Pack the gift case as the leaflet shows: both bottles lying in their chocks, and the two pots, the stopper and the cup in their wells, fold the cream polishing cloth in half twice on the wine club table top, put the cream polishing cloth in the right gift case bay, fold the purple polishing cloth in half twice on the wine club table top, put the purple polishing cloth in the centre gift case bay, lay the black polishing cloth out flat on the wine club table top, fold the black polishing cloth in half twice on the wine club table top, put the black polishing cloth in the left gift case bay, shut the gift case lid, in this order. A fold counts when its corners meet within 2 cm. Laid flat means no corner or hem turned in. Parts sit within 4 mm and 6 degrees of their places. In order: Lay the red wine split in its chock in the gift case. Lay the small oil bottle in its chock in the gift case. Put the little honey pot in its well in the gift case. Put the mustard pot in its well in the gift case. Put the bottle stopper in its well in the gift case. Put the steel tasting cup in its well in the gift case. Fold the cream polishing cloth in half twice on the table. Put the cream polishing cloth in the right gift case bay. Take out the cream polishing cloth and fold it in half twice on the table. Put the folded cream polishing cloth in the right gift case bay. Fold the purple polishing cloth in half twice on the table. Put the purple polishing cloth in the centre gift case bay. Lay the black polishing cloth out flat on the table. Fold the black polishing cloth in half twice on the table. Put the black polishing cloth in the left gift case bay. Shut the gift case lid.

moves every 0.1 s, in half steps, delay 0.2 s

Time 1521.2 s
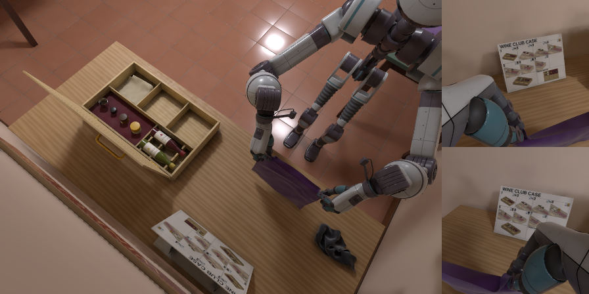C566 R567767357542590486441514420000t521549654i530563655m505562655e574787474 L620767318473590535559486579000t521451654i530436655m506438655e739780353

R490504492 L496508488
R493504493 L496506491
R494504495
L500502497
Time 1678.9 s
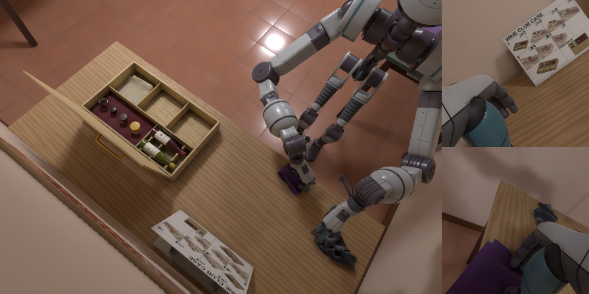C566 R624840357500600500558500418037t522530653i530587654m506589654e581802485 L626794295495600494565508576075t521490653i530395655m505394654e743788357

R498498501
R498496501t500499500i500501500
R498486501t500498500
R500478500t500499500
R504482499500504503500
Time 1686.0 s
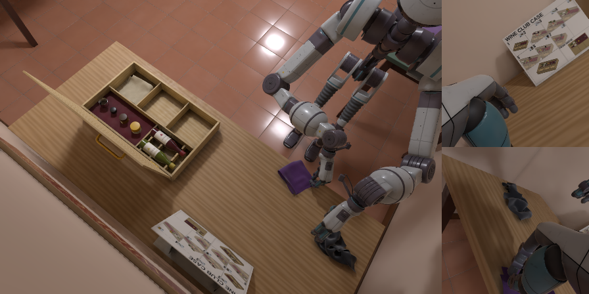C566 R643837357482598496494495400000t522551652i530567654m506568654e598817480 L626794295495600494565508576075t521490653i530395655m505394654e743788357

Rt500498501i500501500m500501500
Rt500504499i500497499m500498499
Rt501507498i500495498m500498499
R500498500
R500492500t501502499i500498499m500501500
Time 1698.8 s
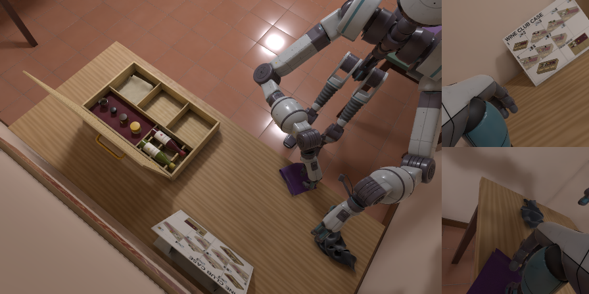C566 R630833357496600498539500408024t521536653i530580654m506580654e583805485 L626794295495600494565508576075t521490653i530395655m505394654e743788357

R480496507502490496500t501495500i500505500m500505500e485484503
R488498504502492496500t501493500i500507500m500507500e490490500
Rt500490500i500510500m500510500
Rt500489500i500511500m500511500
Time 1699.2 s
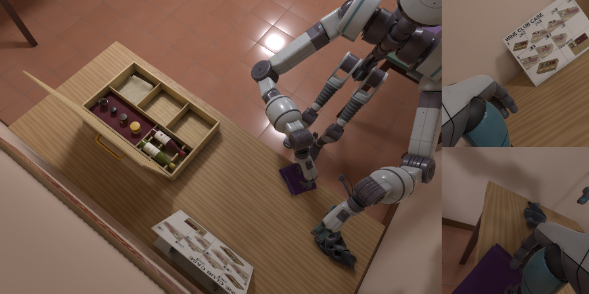C566 R626832359500600499547500412032t521532653i530584654m506584654e580802487 L626794295495600494565508576075t521490653i530395655m505394654e743788357

Rt500491500i500508500m500508500
Ri500505500
R500500500
hold
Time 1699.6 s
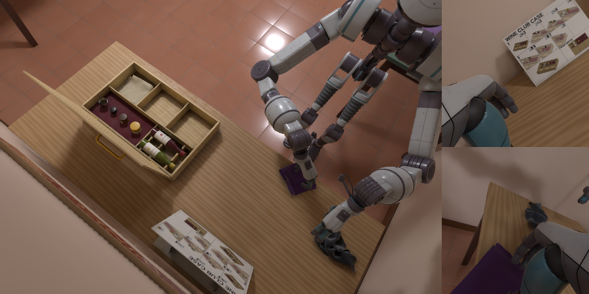C566 R625832359501600500548500412055t521520653i530596654m506596654e579802487 L626794295495600494565508576075t521490653i530395655m505394654e743788357

hold
R502502503500506500500
R503506508501514502500
R505510511501518502500
R507510510500516500500
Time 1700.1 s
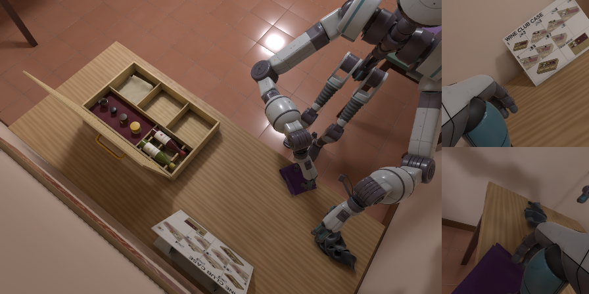C566 R625833359501600500545500411058t521519653i530597654m506597654e580802487 L626794295495600494565508576075t521490653i530395655m505394654e743788357

R505506507498510501500
hold
hold
hold
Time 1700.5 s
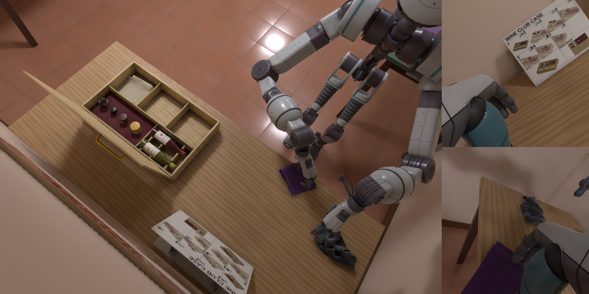C566 R626834361500600500537500407058t521519653i530597654m506597654e581804489 L626794295495600494565508576075t521490653i530395655m505394654e743788357

R501508502
R501522504502502499500
R501530504502504499500
R500530503
R500522500
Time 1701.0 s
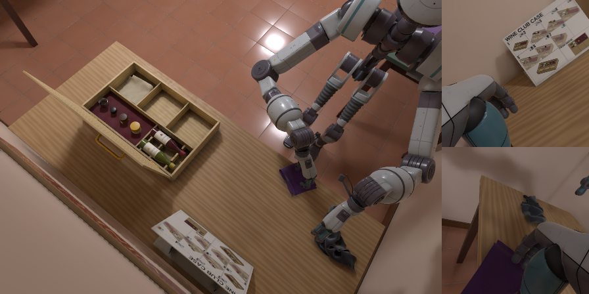C566 R626836361500600500536500407058t521519653i530597654m506597654e581805490 L626794295495600494565508576075t521490653i530395655m505394654e743788357

R500514500
R500512500500500500500
hold
R498510501
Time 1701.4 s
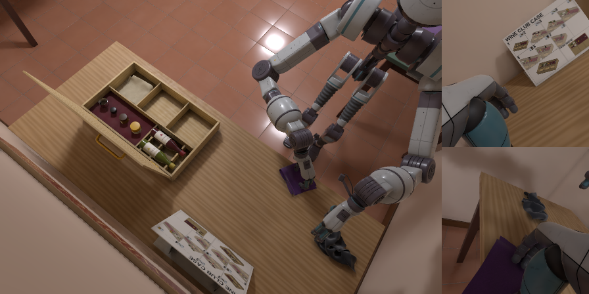C566 R626840361500600500535500406058t521518653i530597654m506597654e582806491 L626794295495600494565508576075t521490653i530395655m505394654e743788357

R498508501m500501501
hold
hold
R500506500t500501501i499501501
hold
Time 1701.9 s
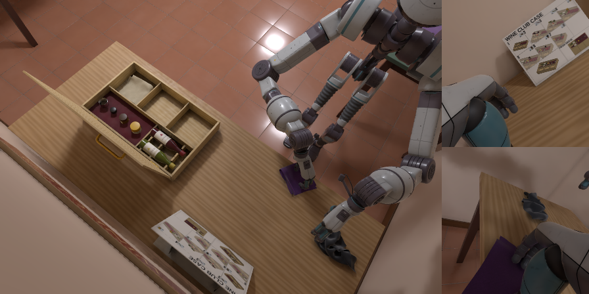C566 R626840361500600500535500406058t521518653i530597654m506597654e582806491 L626794295495600494565508576075t521490653i530395655m505394654e743788357

hold
Rm500501500
Ri500501500
hold
Rm500501500
R498508501
R498508501500496500500t501500499
R500508503500492500500i501501499
R499508506500490500500
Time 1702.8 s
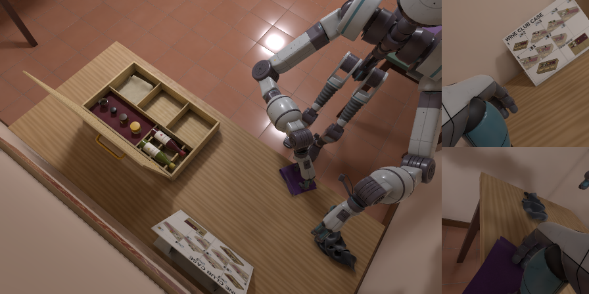C566 R626839362500600500535500406058t521519654i529597655m506598655e582806491 L626794295495600494565508576075t521490653i530395655m505394654e743788357

R500506507500488500500
R499506508500486500500
R499506508502482499500t499498500i500499500
R499506508502482499500
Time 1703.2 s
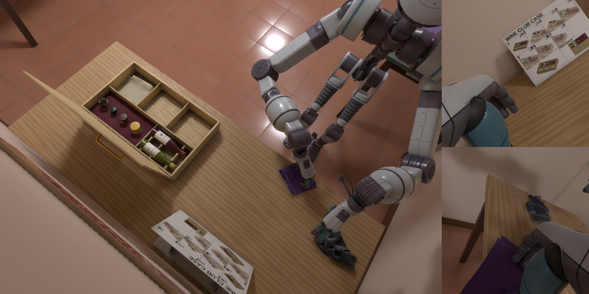C566 R626840362500600499542499409058t522520653i530598654m506598654e581806492 L626794295495600494565508576075t521490653i530395655m505394654e743788357

R500506507502482499500
R500506510500484500500t499498501i500499501
R500506510500484500500i500499501
R500508510502484499500t499498501m500499500
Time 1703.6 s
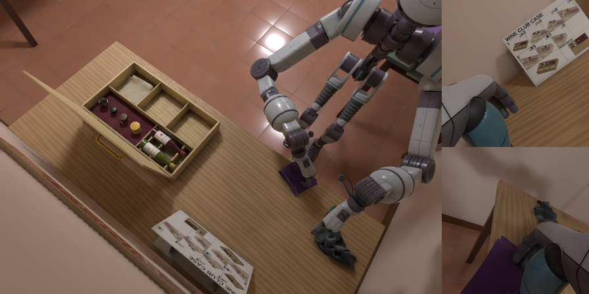C566 R626840364500600500553499415058t522520653i530598654m506598654e580804492 L626794295495600494565508576075t521490653i530395655m505394654e743788357

R499508508502482499500
R497508509502482499500t499497500i500499500
R497508509500482500500
R497506509500484500500t499496500
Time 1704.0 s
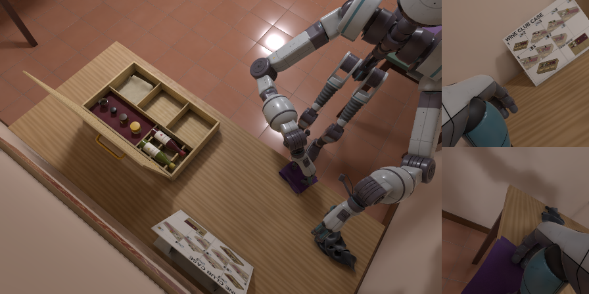C566 R627840366500600499562499422057t521520653i530597655m506597654e579803491 L626794295495600494565508576075t521490653i530395655m505394654e743788357

R497506509502484499500
R497506509502482499500
R499506508500482500500
R499506508501484502500
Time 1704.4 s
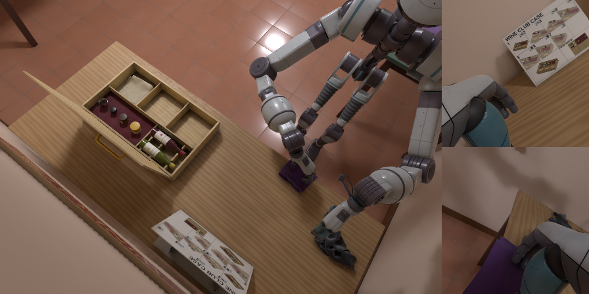C566 R626840367501600500571499430059t521518653i530597655m506597654e578801491 L626794295495600494565508576075t521490653i530395655m505394654e743788357

R500508510503486500500i500499499
R501506509502488499500t500499500
R502506506500492500500t501501500
R502506506t501502500
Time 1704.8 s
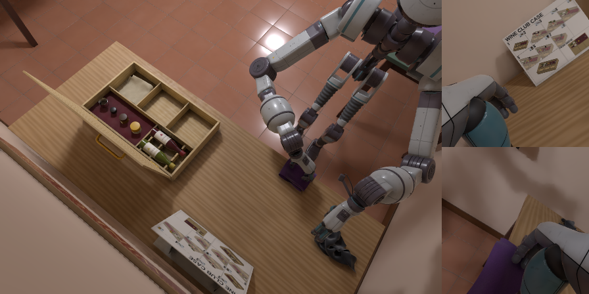C566 R626840369500600500578500438060t521517653i530597654m506597654e577800490 L626794295495600494565508576075t521490653i530395655m505394654e743788357

R502506506
R503508505t501502500
Ri500500501m500501501
hold
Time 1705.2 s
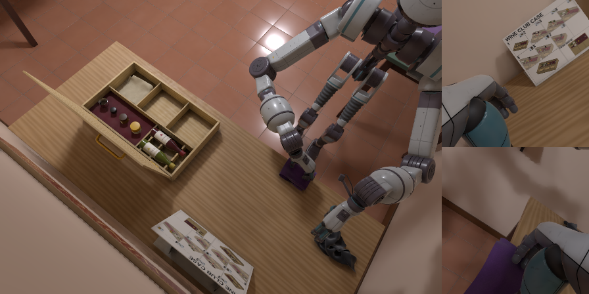C566 R626840370500600499580499439058t521518653i530596654m506597654e577800491 L626794295495600494565508576075t521490653i530395655m505394654e743788357

R501506502i500501501
Rt501501500
Rt501501500
Rm501501500
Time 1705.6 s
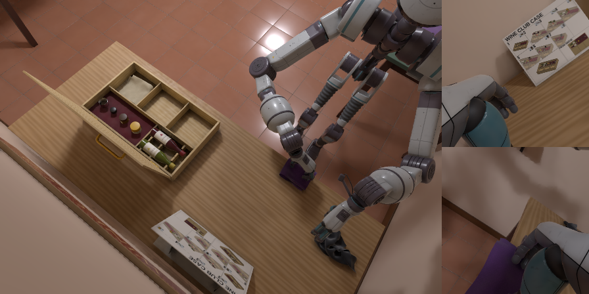C566 R626840370500600499580499439058t521519653i530596655m506597655e577800491 L626794295495600494565508576075t521490653i530395655m505394654e743788357

Rt501501500
R502508503503498500500i500502500
Rm500501500
R503506505503496500500i501502500m500501500
R505506507500496500500
R505508507500494500500
R505508507t501500500
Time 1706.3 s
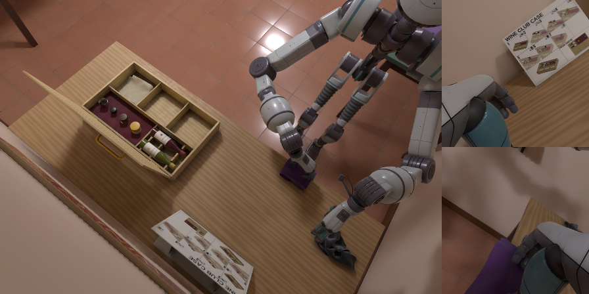C566 R627840370501600500580499440058t522519653i529597655m506598654e577800491 L626794295495600494565508576075t521490653i530395655m505394654e743788357

R505506504503496500500
hold
Ri500499500
Rm499500500
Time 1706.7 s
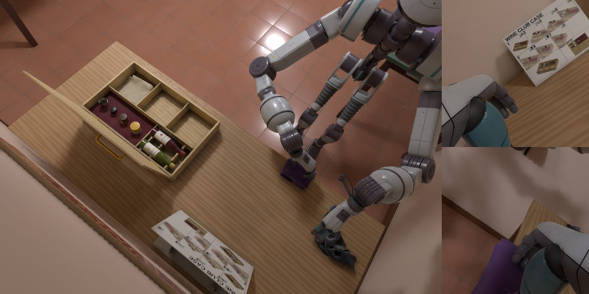C566 R627840371501600499582499443058t521519653i530598655m506598654e577800491 L626794295495600494565508576075t521490653i530395655m505394654e743788357

hold
Rt500499500
hold
Rm500500501
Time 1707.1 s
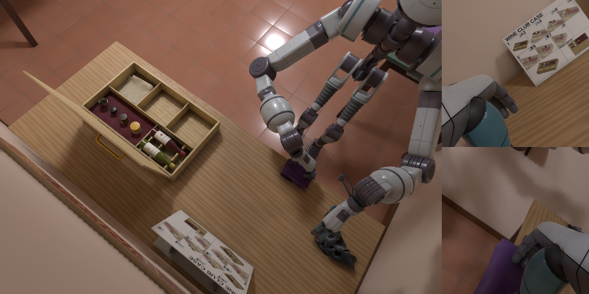C566 R628840371501600500582499443059t522519653i530598655m505598654e577800491 L626794295495600494565508576075t521490653i530395655m505394654e743788357

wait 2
Ri500499500
hold
R500504503m501500500 L498502501
R500496503m501501500 L496504505
R498488504t500499500 L495508511
R497478502 L495508513
R497472502i500501500 L496508515
R500472503 L495508518
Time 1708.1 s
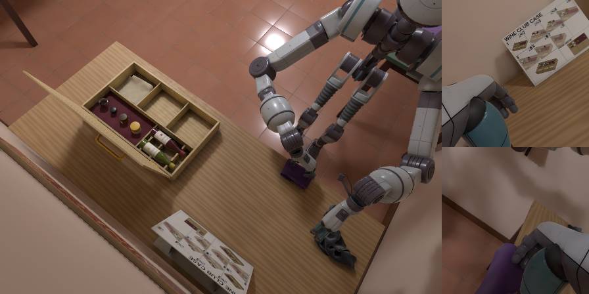C566 R627839372501600500582499443059t522519653i530597655m506598655e577800491 L625794296495600494565508576075t521490653i530395655m505394654e743789357

R498476504499502498500i500502500 L499512523500500503500
R496480508498508497500i500501500 L502514528499500506500
R491482511497514492500t500499500i500501500m499501500 L508518536500500510500
R489486515496518491500m499500500 L510516542499500513500
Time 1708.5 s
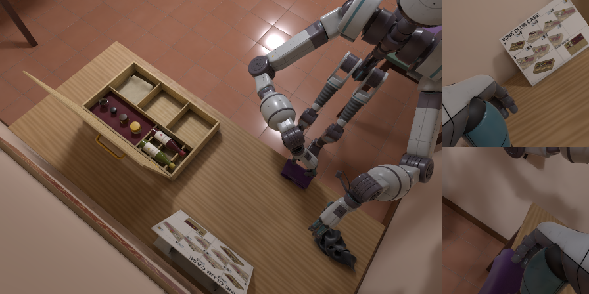C566 R627833372501600499582499443060t522518653i530598655m506598655e575798491 L625796300494600494565508576075t521490653i530395655m505394654e743791359

R487488516495520489500i500501500m500502500 L515518546498500514500
R489490515493522490500i500501500m500500499 L516518547497500517500
R487490516493522490500t500499500i500501500m500502500 L514518549497500517500
R490490517495522489500m499500500 L513518550499502516500
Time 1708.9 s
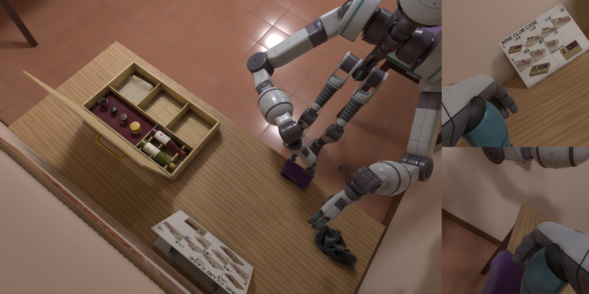C566 R625830375507600496574493434061t521517653i530599655m506598655e574799498 L626799308486599493564515576075t521490653i530395655m505394654e750798363

R488490518495522489500t500498500i500501500m500502500 L514516549499502516500
R487492516493520490500t500499500i500501500m501500500 L514518549499500516500e545532532
R488492518493520490500t500498500i500502500m501501500 L513518547499500516500
R488488518495522489500t500499500i500501500 L513518547498500514500
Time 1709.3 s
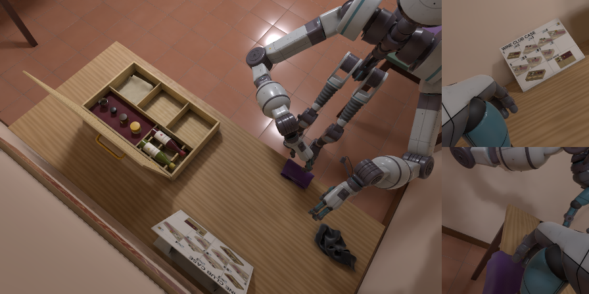C566 R623827378513599491562485423063t521517653i530599655m505600654e573801508 L629802318474596491562524575075t521490653i530395655m505394654e759807370

R488490518495522489500t500499500i500501500m500501500 L513522547498500514500
R488490518495520489500 L513520547499500516500
R488492518493520490500t500499500i500501500m500502500 L514522549499500516500
R490492517493522490500i499500500m499500500 L514522549499500516500
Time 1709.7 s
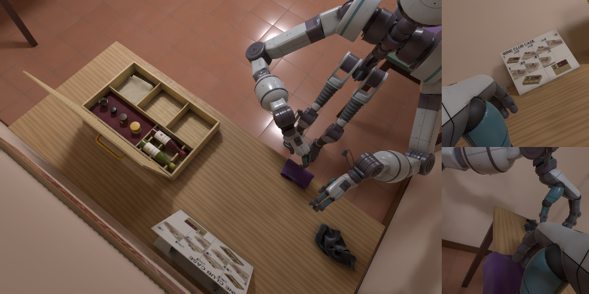C566 R621825381518597484548477415065t521515653i530601655m506600654e574802518 L631806327464593489559532574075t521490653i530395655m505394654e768813377

R495496518493520490500t500498500i500501500m500502500 L516522547496502515500
R497498517491518491500i500501500m500501500 L517520545493502515500
R499500513491514494500t500499500 L513516532495502511500
L506508515
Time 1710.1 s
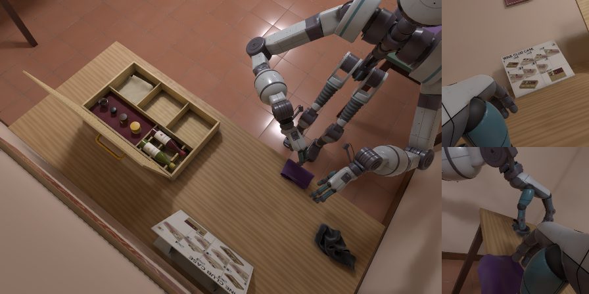C566 R619823384522595477533470411067t521514653i529601655m506602654e575803528 L634810337454588488555539573075t521490653i530395655m505394654e776821387

L501502502
hold
hold
hold
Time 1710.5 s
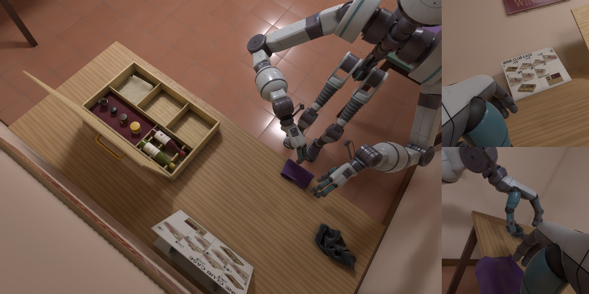C566 R619823386523593472527466410068t521514653i530602655m506602654e576805533 L635811342450585486554544572075t521490653i530395655m505394654e780823392

R501502504496504498500i500501500 L505506511497500502500i500499500
R503504508491510497500t500499500m500501500 L510512522493500507500
R506508513488514496500i500501500 L518520533490502510500e539518541
R510506515485514496500i500501500m500502500 L522520538488502511500t500501500m500499500e544518550
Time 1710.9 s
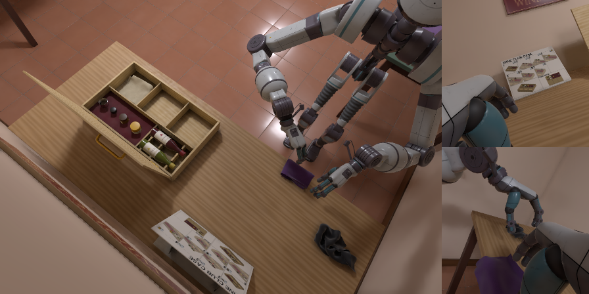C566 R619823386524593471526465410069t521514653i530602655m506602654e577805534 L635812342449585485554544572075t521490653i530395655m505394654e781824393

R510510515482516495500t500499500i500501500m500501500 L524522542489502512500
R509510513482518495500t500498500i500502500m500501500 L523524543489502512500
R509514513481518494500m500501500 L521528544488502514500
R509510513481516494500 L520528542488502514500i500499500
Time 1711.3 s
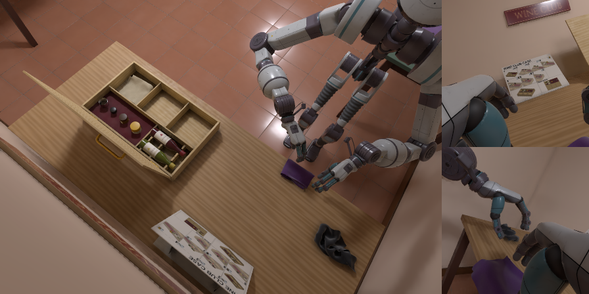C566 R620824388523588459516455412071t521513653i530603655m506604654e582809543 L639815349443579480551554567077t521490653i530394655m505394654e789828403

R509512513482516495500m500501500 L521528541488502514500
R509510513484518494500t500499500i500501500m500501500 L520526540488502514500t500501500m500499500
R510514515484518494500m500501500 L520526540489502512500
R510514515482518495500t500498500i500502500m500502500 L520524540489502512500i500499500
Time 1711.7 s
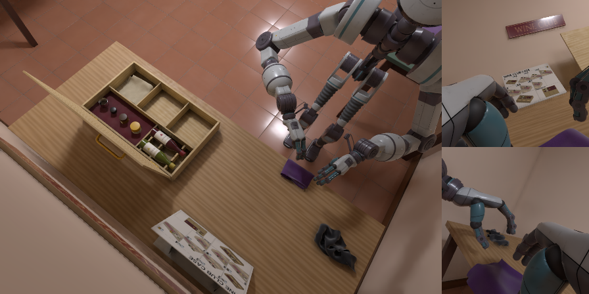C566 R622826390521581446503444417073t521511653i530605655m506605654e594817552 L644820358435572474547564561077t521491653i530393655m505393654e797833419

R510512515482518495500i500501500m500501500 L520524540486502512500
R511512512482518495500i500501500m500501500 L520526540486502512500
R510512510482518495500m500501500 L519526538488502514500
R510514510482518495500t500499500i500501500 L517526535489502512500t500501500i500499500m500499500
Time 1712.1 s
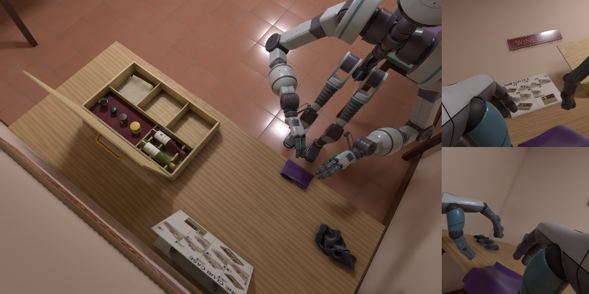C566 R624828393517573434491434425076t521510653i530606655m506606654e611827560 L648825365429564470542573555079t521491653i530393655m505393654e801836436

R510518508485516496500m500501500 L513528530491502511500
R508520501487514499500t500498500i500502500m500502500 L508528521491502509500t500502500
R508524497487514502500 L502530513493500507500m500499500
R508528494488512504500 L499530506493500505500i500499500
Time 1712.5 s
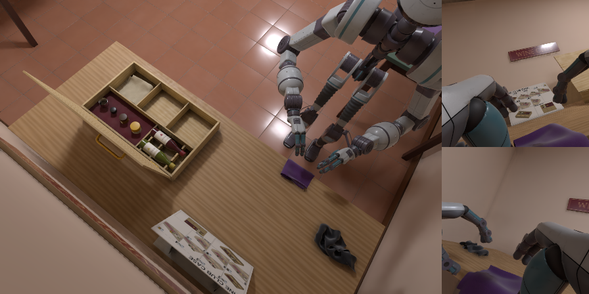C566 R625830395511564424480426435078t521509653i530607655m506607654e631834565 L651830373423555466536580548080t521492653i530392655m505392654e802838455

R507530493490512502500i500501500 L496530505495500503500
R507528493490512502500t500499500i500501500m500501500 L495528503495500503500t500501500i500499500m500499500
R509528491488512504500i500501500 L494530502495500503500
R506528491488512504500t500498500i500502500m500502500 L494530502495500503500i500499500m500498500
